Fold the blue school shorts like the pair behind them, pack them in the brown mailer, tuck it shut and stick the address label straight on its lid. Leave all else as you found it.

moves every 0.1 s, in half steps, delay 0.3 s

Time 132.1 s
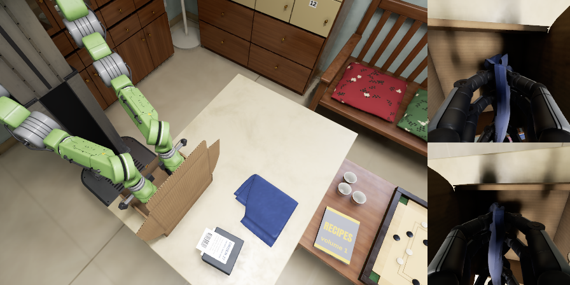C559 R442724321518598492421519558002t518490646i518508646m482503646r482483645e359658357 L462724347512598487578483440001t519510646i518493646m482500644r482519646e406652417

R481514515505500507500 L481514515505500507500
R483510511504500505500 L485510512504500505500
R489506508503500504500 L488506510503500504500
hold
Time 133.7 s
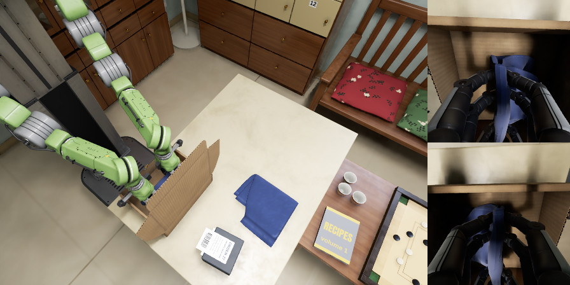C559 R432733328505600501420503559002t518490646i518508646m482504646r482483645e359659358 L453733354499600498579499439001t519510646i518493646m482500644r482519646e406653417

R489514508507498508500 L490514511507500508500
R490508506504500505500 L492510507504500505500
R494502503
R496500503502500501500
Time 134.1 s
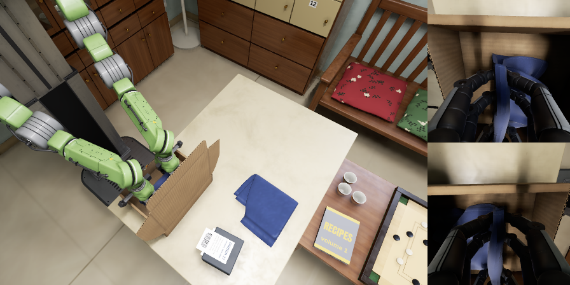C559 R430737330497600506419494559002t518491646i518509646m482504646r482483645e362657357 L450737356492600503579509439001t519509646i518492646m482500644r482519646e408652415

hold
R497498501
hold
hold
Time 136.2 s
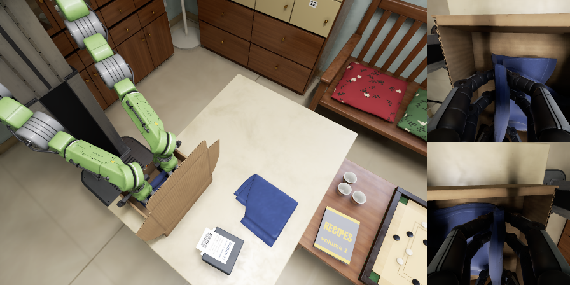C559 R426738333490599512420485559002t518491646i518509646m482505646r482484645e363656356 L446738360485598508578517439002t519510646i518492646m482499644r482519646e410650413

R505486496t500489501i500514501 L504486497t500510501i500485501m500482501r500510501
R501484498499500497500t500497500i500505500m500505500r500496500 L501484498499500497500t500502500i500495500m500494500r500503500
R500478500t500501500i500499500r500500499 L498480499497500496500m500501500
R499474502497500496500i500499500m500498500r500501500 L497474501497500496500i500501500
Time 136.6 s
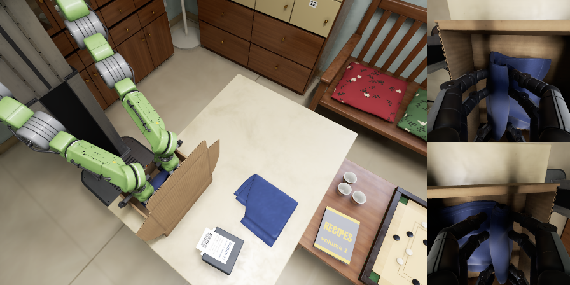C559 R428736331490599512421485559039t518472647i518527647m482527647r482473647e365655355 L448736359485598509578517439039t519528646i518474646m482473646r482527646e410650413

R499468502496500495500r500501500 L497466501497500496500
R497460501496500495500 L499456502496500495500
R496448498495500493500 L501450503495500493500
R493440492494498490500 L507442508493500492500
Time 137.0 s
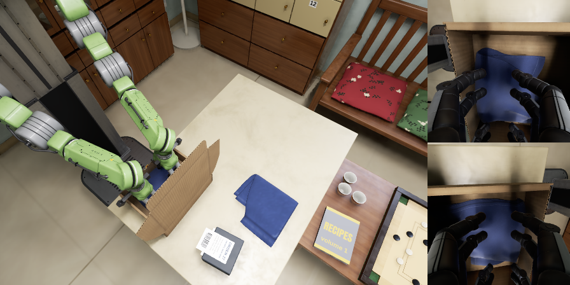C559 R428732331493599511421487559040t518472647i518528647m482529646r482472646e364655355 L448732359487599507578514439041t518528646i518471646m482472646r482528646e409649414

R488436485494500490500 L510436515492500489500
R488432480493500492500 L516430517494500490500
R492430477494500494500 L516430517495500493500
R496436478497500496500 L519436512
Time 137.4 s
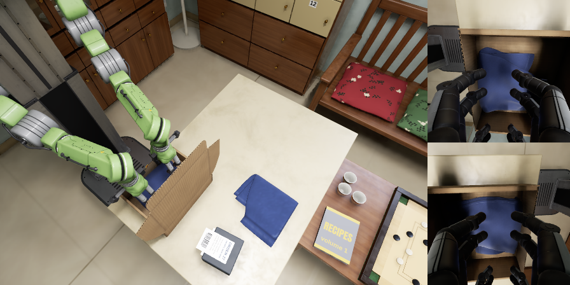C559 R428721330499600507420495559040t518472647i518528647m482528647r482472646e358656357 L449721360493600502579507439041t518528646i518472646m482472646r482528646e405649419

R497450480 L518450509
R497472489 L513470505
R497490496499500502500
hold
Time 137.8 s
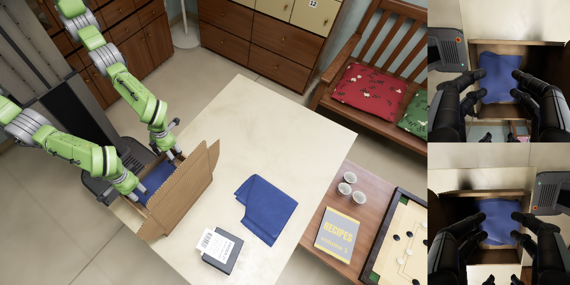C559 R426707325503600504420501560040t518472647i518528647m482528647r482472646e355655357 L453707362498600499579501439041t518528646i518472646m482472646r482528646e403647424

R498498504
hold
hold
R503502506 L508490506
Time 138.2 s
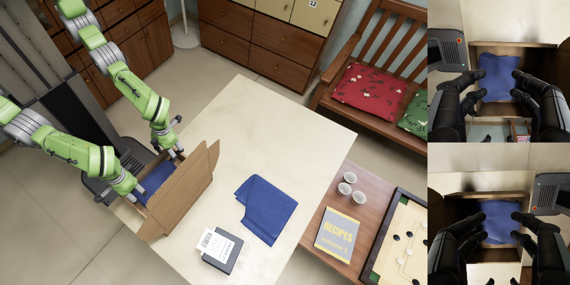C559 R426705323503600503420500560040t518472647i518528647m482528647r482472646e356653356 L454705363497600499579502439041t518528646i518472646m482472646r482528646e404645423

R510504512 L516478513501500498500
R518508517497500501500 L525464520500500496500
R524514519 L529454527
R528520524497498501500 L531448528500498496500
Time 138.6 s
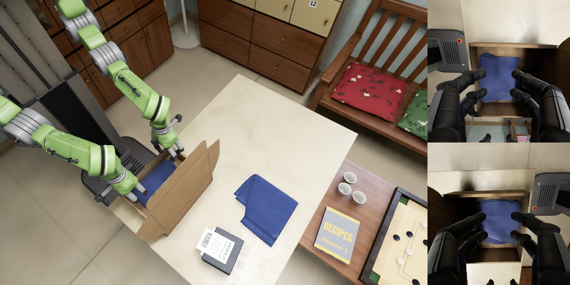C559 R427705325503600503420500560040t518472647i518528647m482528647r482472646e356653356 L455704363497600499579502439041t518528646i518472646m482472646r482528646e405645423

R531522523497498501500 L531448528500498496500
R531524523497500501500 L530448525500500496500
R530526520 L530444525
R533532522498500499500 L530444520501500498500
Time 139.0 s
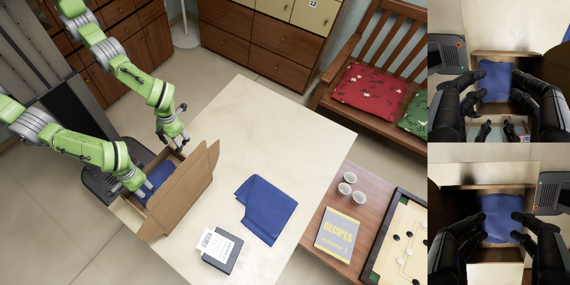C559 R432709328501600502419500559040t518472647i518528647m482528647r482472646e360653357 L462694368500600499580499439041t518528646i518472646m482472646r482528646e406642425

R536538521 L533442515499500497500
R536546521 L534442509499500497500
R535552519 L534442504499500497500
R526556516 L532448499499500497500
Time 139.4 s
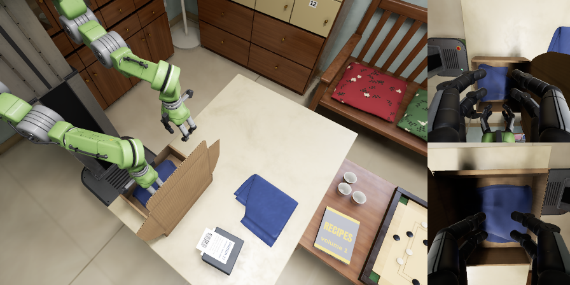C559 R440715333500600500419500559040t518472647i518528647m482528647r482472646e365652358 L469683373502600499579497439041t518528646i518472646m482472646r482528646e409637425

R517558511 L533454493499500497500
R511558506 L533462484
R506556501 L532468478
R502546501 L525478479
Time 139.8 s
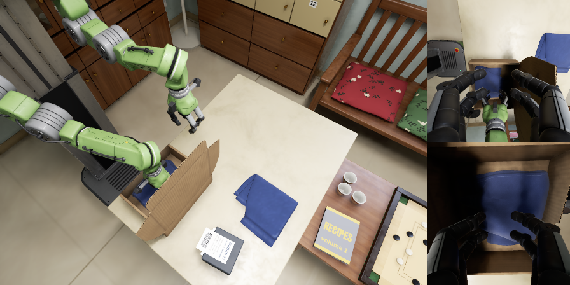C559 R446727336500600500419500559040t518472647i518528647m482528647r482472646e373650359 L476672373504600498579495439041t518528646i518472646m482472646r482528646e414631424

R497532501 L516486483
R496514500 L505492491
hold
hold
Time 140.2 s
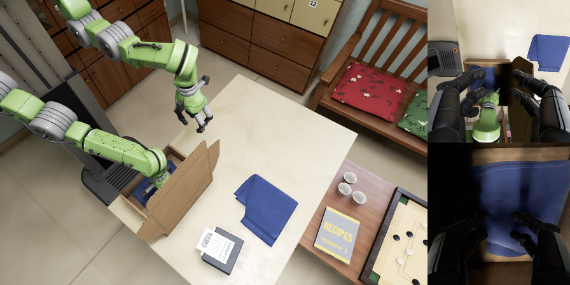C559 R448738337500600500419500559040t518472647i518528647m482528647r482472646e378647358 L483667369504600498579495439041t518528646i518472646m482472646r482528646e421625419

hold
R497498501
hold
L498500499
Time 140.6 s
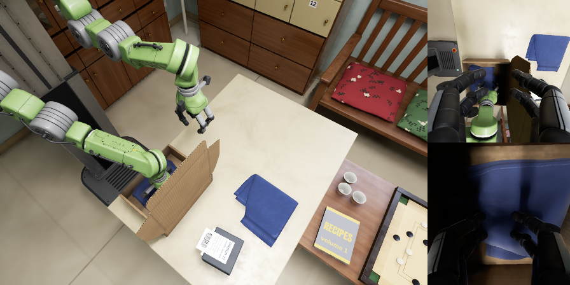C559 R448739337501600500419501559040t518472647i518528647m482528647r482472646e378647358 L484666368505600498579495439041t518528646i518472646m482472646r482528646e421624418

hold
hold
hold
R495500502
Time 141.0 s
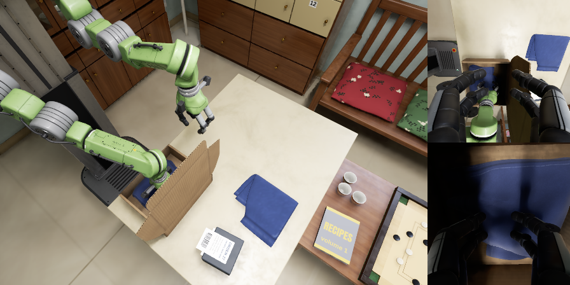C559 R448739337501600500419501559040t518472647i518528647m482528647r482472646e379647357 L484666368505600498579495439041t518528646i518472646m482472646r482528646e422624418

R495502502 L497500501
R495504502
R497504501
R497504501
R497504501
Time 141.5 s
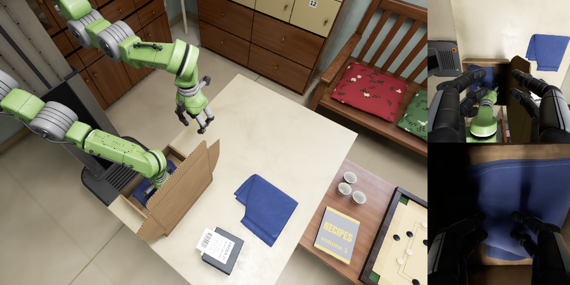C559 R448740337501600500419501559040t518472647i518528647m482528647r482472646e379647358 L484666368505600498579495439041t518528646i518472646m482472646r482528646e422624418

R495504502
R495504502
R493504501
R495504502
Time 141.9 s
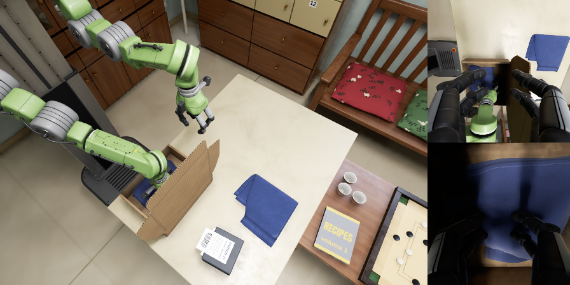C559 R448741337501600500419500559040t518472647i518528647m482528647r482472646e380646357 L484666368505600498579495439041t518528646i518472646m482472646r482528646e422624418

R496504500
R496504503
R495506502
R496496500
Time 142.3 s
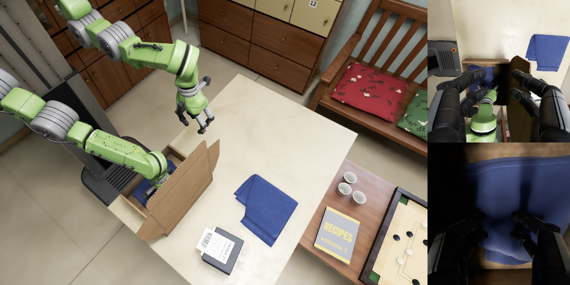C559 R448743337501600500420501559040t518472647i518528647m482528647r482472646e380645357 L484666368505600498579495439041t518528646i518472646m482472646r482528646e422624418

Rt500501500
hold
hold
hold
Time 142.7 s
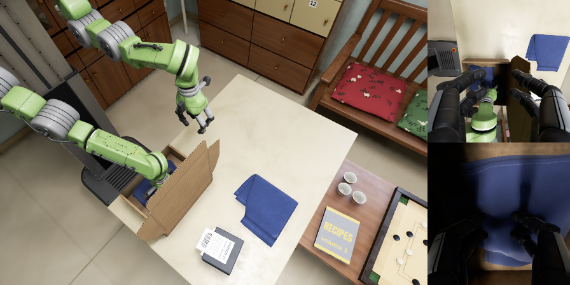C559 R448743337501600500419501559040t518472647i518528646m482528646r482472646e382644357 L484666368505600498579495439041t518528646i518472646m482472646r482528646e422624418

hold
R498498499498500499500
R501498498497500496500
R505496496497500494500
R505496496497500494500
R506496494496500495500t500499500
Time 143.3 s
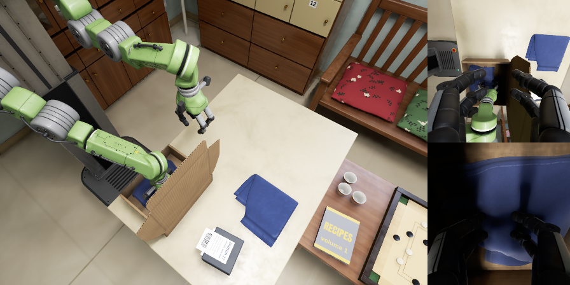C559 R448743337501600500419501559039t518473647i518528646m482528646r482472646e381644357 L484666368505600498579495439041t518528646i518472646m482472646r482528646e422624418

R506496494496500495500i500499500
R503492495496500495500m500499500
R499488497
R496478500
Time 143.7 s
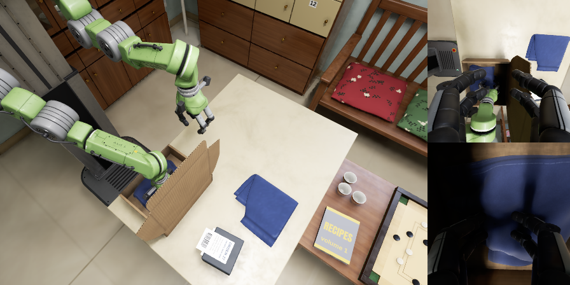C559 R450743336504600498420505559040t518473647i518528647m482529647r482472646e380645357 L484666368505600498579495439041t518528646i518472646m482472646r482528646e422624418

R496468500m500499500
R492460502
R492454502
R487440502
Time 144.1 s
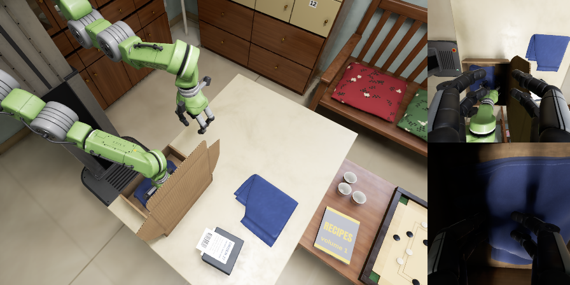C559 R451740335506600496420508559040t518472647i518528647m482528647r482472646e378648358 L484666368505600498579495439041t518528646i518472646m482472646r482528646e422624418

R483424498502500501500
R477420492
R476422485
R469428477
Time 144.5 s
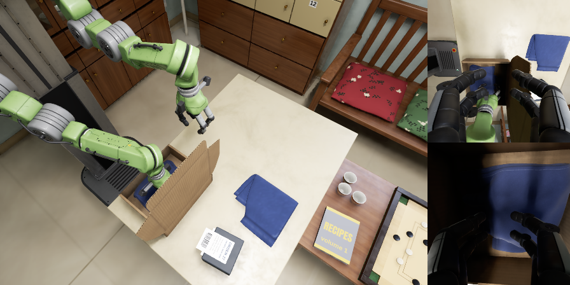C559 R450731335507600496420508559040t518472647i518527647m482528647r482472646e373652359 L484666368505600498579495439041t518528646i518472646m482472646r482528646e422624418

R465434468
R460438461
R456436454
R455434453
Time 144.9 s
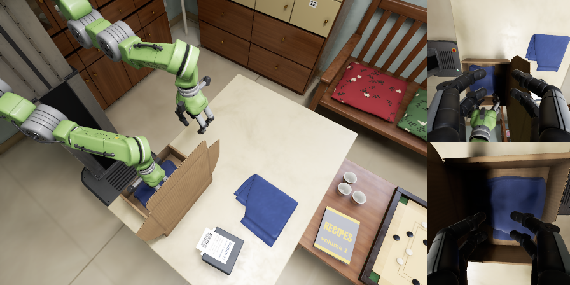C559 R445714332507600496420508559040t518472647i518527647m482527647r482472646e367653359 L484666368505600498579495439041t518528646i518472646m482472646r482528646e422624418

R455434453
R459432453
R464432456
R473434461
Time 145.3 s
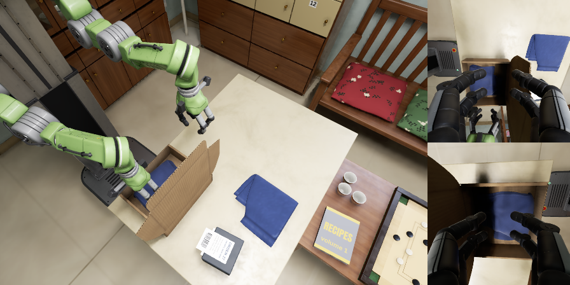C559 R437701323507600496420508559040t518472647i518527647m482527647r482472646e362652356 L484666368505600498579495439041t518528646i518472646m482472646r482528646e422624418

R481434463
R491432461
R497430458
R504430454
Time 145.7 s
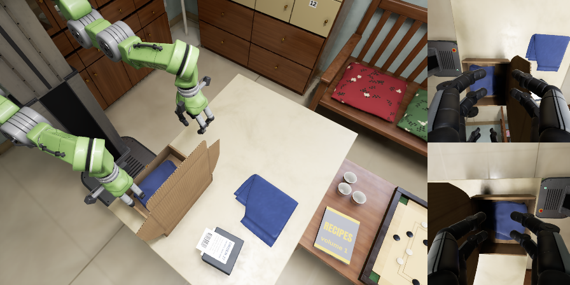C559 R430687314507600496420508559040t518472647i518527647m482527647r482472646e360647353 L484666368505600498579495439041t518528646i518472646m482472646r482528646e422624418

R508434455
R508446464
R506462476
R501480489
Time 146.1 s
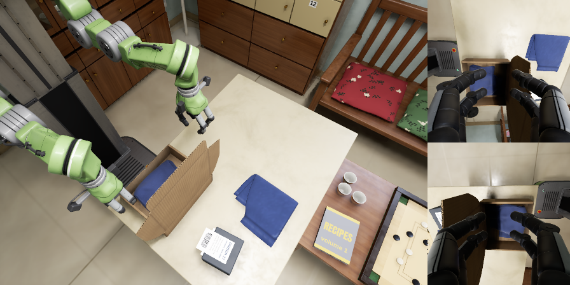C559 R429673306506600497420507559040t518472647i518527647m482527647r482472646e363637347 L484666368505600498579495439041t518528646i518472646m482472646r482528646e422624418

hold
R496498503
hold
R499498502
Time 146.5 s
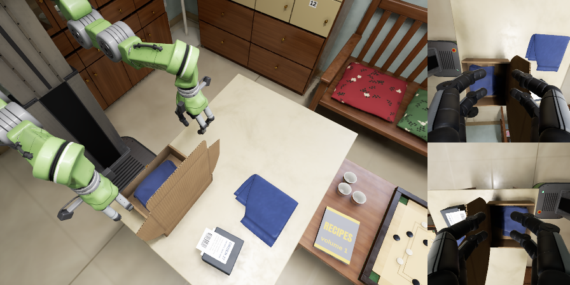C559 R431665300506600497420507559040t518472647i518527647m482527647r482472646e367630343 L484666368505600498579495439041t518528646i518472646m482472646r482528646e422624418

R506496494 L506496497
R514496487503500499500 L514494491499500502500
R523496478505500498500 L525492486496500503500
R530496473505498498500 L532494483495500504500
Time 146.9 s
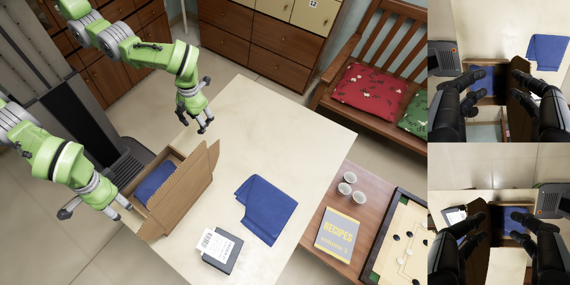C559 R431665300506600496420507559040t518472647i518527647m482527647r482472646e367630343 L484666368505600498579495439041t518528646i518472646m482472646r482528646e422624418

R535496469504500497500 L536496478495500504500
R536498467504500497500 L535498476496500503500
R537502465502500496500 L538500470497500501500
R537506468 L537504468
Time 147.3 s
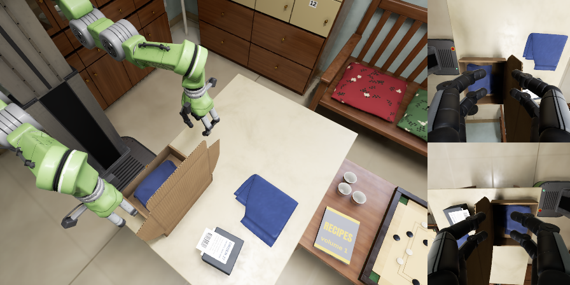C559 R436664296506600500419505559040t518472647i518527647m482527647r482472646e371626338 L489665365502600496579496439041t518528646i518472646m482472646r482528646e427621415

R527514478 L527512476
R515520490 L513520489
R503522499 L503524499
R498518504 L498520504
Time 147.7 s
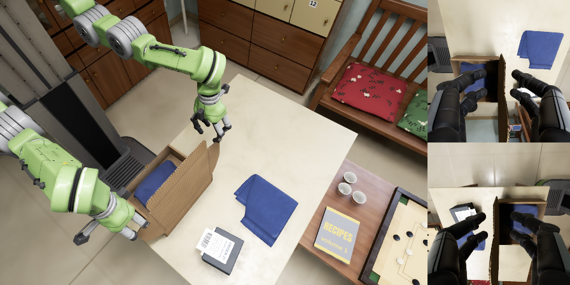C559 R444666288507600502419504559040t518472647i518527647m482527647r482472646e378620332 L497666359500600495579497439041t518528646i518472646m482472646r482528646e435615410

R495510504
R496504503 L496502503
hold
hold
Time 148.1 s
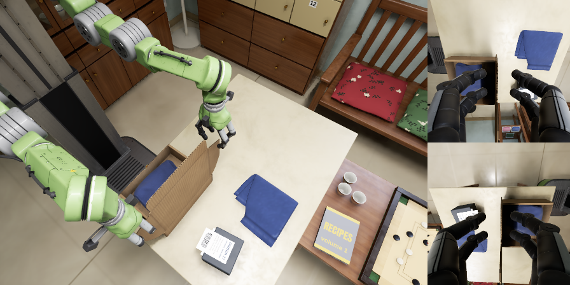C559 R447670287508600502419505559040t518472647i518527647m482527647r482472646e379620331 L499671357500600495579497439041t518528646i518472646m482472646r482528646e436616409

hold
hold
R494498503 L495496504
hold
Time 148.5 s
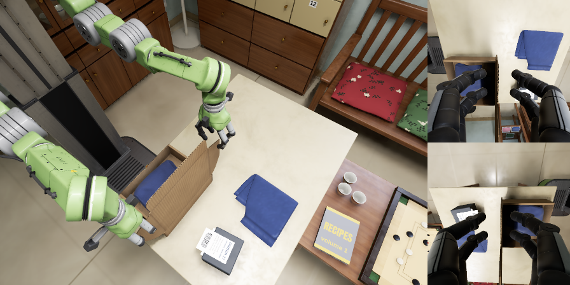C559 R447671287508600501419506559040t518472647i518527647m482527647r482472646e379621331 L499672357501600495579496439041t518528646i518472646m482472646r482528646e436616409

L494496503
hold
hold
R496498503
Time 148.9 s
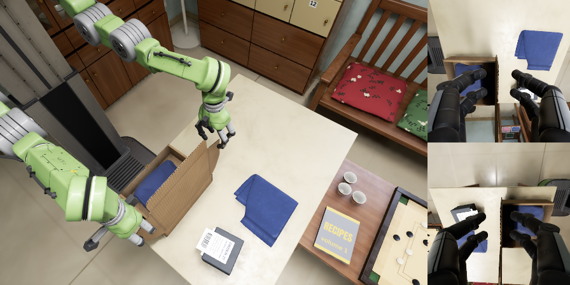C559 R446671287508600501419506559040t518472647i518527647m482527647r482472646e379621331 L499671357501600494579496439041t518528646i518472646m482472646r482528646e436617409

R496502503 L496502503
R496508503 L496508503
R496516503 L498518504
R496524503 L499526502
R497530505 L499530502
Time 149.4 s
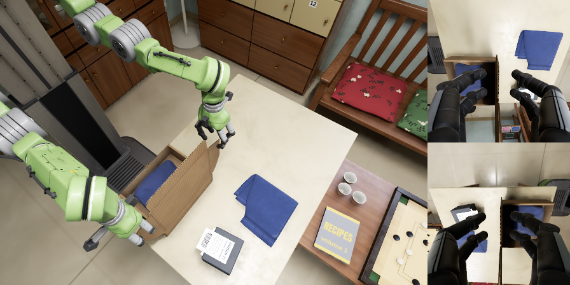C559 R446671287508600501419506559040t518472647i518527647m482527647r482472646e379621331 L499671357501600494579496439041t518528646i518472646m482472646r482528646e436617409

R497530505 L497530501
R495530504 L499530502500502500500
R496530503 L499530502
R496526503 L499524502
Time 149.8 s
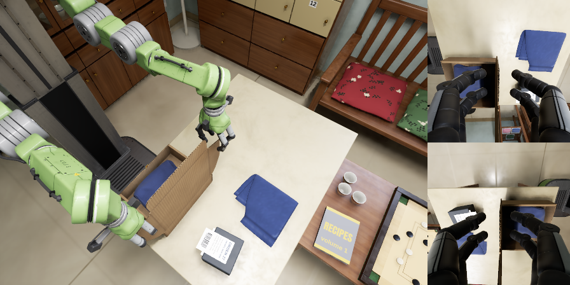C559 R446676287508600501419505559040t518472647i518527647m482527647r482472646e379624332 L499677357501600495579496439041t518528646i518472646m482472646r482528646e436619409

R496518503 L499518502
R496508503 L498510504
L496502503
R496500503
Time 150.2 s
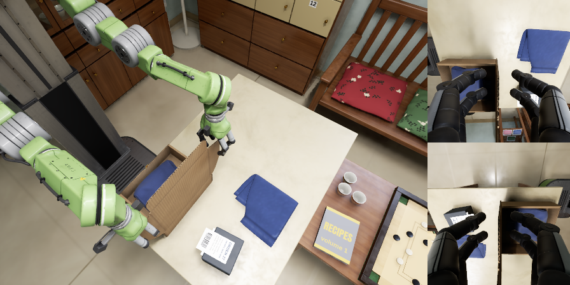C559 R446683287508600502419505559040t518472647i518527647m482527647r482472646e378627332 L500683357500600495579497439041t518528646i518472646m482472646r482528646e437621409

hold
R496498503
Rt500505500i500495500m500495500r500505500 Lt500496500i500504500m500505500r500495500
hold
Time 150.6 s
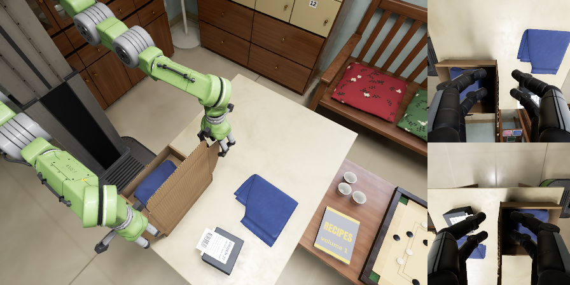C559 R447684287508600501419506559040t518472647i518527647m482527647r482472646e378627332 L500685357500600495579496439041t518528646i518472646m482472646r482528646e436622409

Rt500505500i500495500m500495500 Lt500496500i500504500
Rt500505500i500495500m500495500r500504500 Lt500496500i500504500m500504500r500496500
Rt500505500i500495500m500495500r500504500 Lt500496500i500504500m500504500r500496500
Rt500505500i500495500m500495500r500504500 Lt500496500i500504500m500504500r500496500
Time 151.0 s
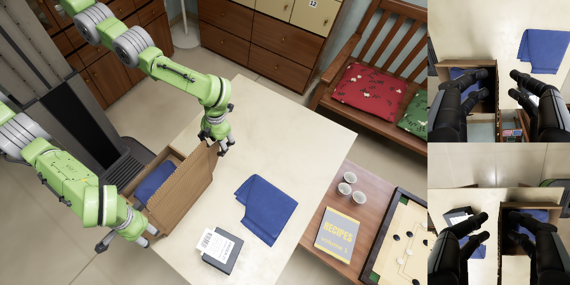C559 R447684287508600501419506559031t518476647i518523647m482523647r482476646e378627332 L500685357500600495579496439034t518525646i518475646m482476646r482524646e436622409

Rt500505500i500495500m500495500r500504500 Lt500496500i500504500m500504500r500496500
Rt500505500i500495500m500495500r500504500 Lt500496500i500504500m500504500r500496500
Rt500505500i500495500m500495500r500504500 Lt500496500i500504500m500504500r500496500
Rt500505500i500495500m500495500r500504500 Lt500496500i500504500m500504500r500496500
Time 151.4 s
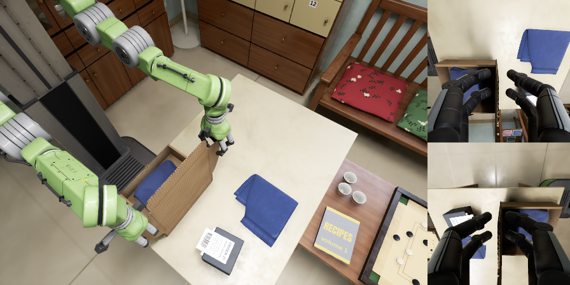C559 R447684287508600501419506559019t518482647i518518647m482518647r482481646e378627332 L500685357500600495579496439025t518520646i518479646m482480646r482520646e436622409

Rt500505500i500495500m500495500r500504500 Lt500496500i500504500m500504500r500496500
Rt500505500i500495500m500495500r500504500 Lt500496500i500504500m500504500r500496500
Rt500505500i500495500m500495500r500504500 Lt500496500i500504500m500505500r500496500
Rt500505500i500495500m500495500r500505500 Lt500496500i500504500m500505500r500495500
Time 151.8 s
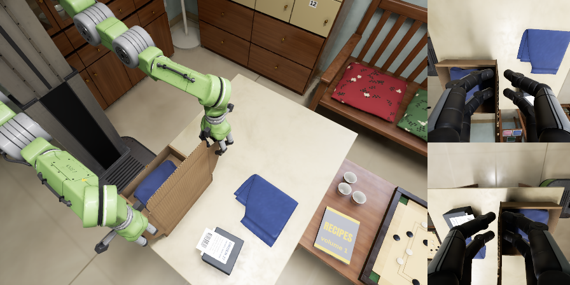C559 R447684287508600501419506559007t518489647i518512647m482512647r482485646e378627332 L500685357500600495579496439015t518514646i518484646m482485646r482515646e436622409

Rt500500499i500500499m500499499r500505500 Lt500496500i500504500m500505500r500495500
Rt500500499i500500499m500500499r500505500 Lt500496500i500504500m500505500r500495500
Rt500502499i500498499m500498499r500501500 Lt500496500i500504500m500502500r500495500
Rt500507498i500491497m500492497r500505497 Lt500501500i500504500m500500499
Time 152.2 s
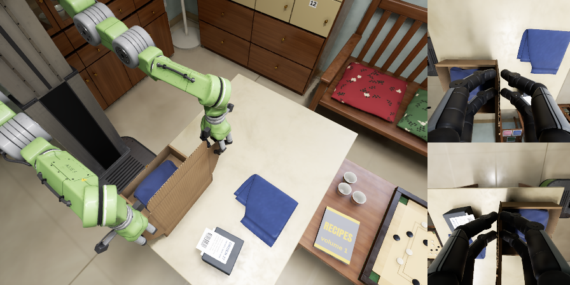C559 R446684287508600501419506559000t518493648i518509648m482508647r482490647e378627332 L500685357500600495579496439005t518509646i518489646m482490647r482510646e436622409

Rt500510496i500486494m500486494r500510494 Lt500498499i500504498m500506497r500496498
Rt500512495i500483493m500483493r500514493 Lt500494497i500509495m500512495r500491495
Rm500484493 Lt500489495i500513493m500517493r500486492
Rm500485493 Lr500486493
Lm500515493r500486493
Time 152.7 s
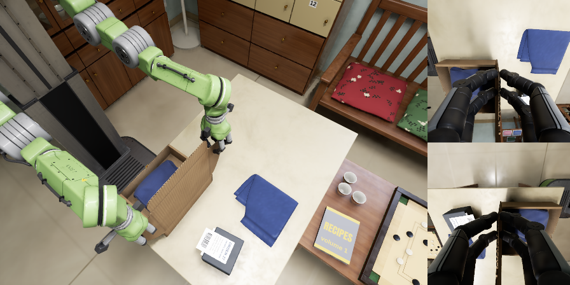C559 R446684287508600501419506559000t518493647i518508647m482507646r482492646e378627332 L500684357500600495579496439001t518508647i518491647m482491647r482507647e437622409

hold
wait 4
R495498504500506500500 L495496504499494502500
R493496505500512500500 L493496505499488502500
R492496507500518500500 L490496506500482500500
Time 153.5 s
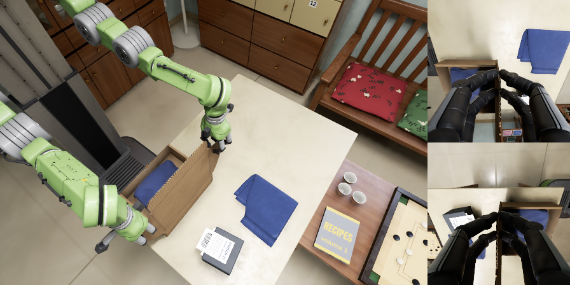C559 R447684287508600501419506559000t518493647i518507647m482506647r482492646e378627332 L500685357500600495579496438000t518507646i518492646m482493646r482507646e436622409

R492498507500522500500 L486496506500476500500
R491498509501526498500 L486498506500474500500
R491496509501526498500 L486498506500474500500
R490496511501526498500 L486498506498474499500
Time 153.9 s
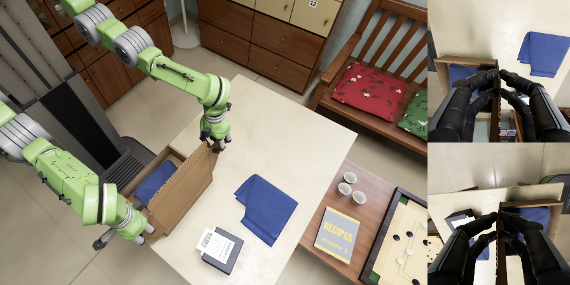C559 R446684288508600500425505566000t518493647i518507647m482506647r482492646e378628333 L499685358500600495584497446000t518507646i518493645m482493646r482507646e436622410

R489496512500526500500 L486498506498472499500
R490498515500528500500 L484500505499472502500
R491498513501528498500 L484500505499474502500
R491500513501528498500 L484500505497474501500i500510495
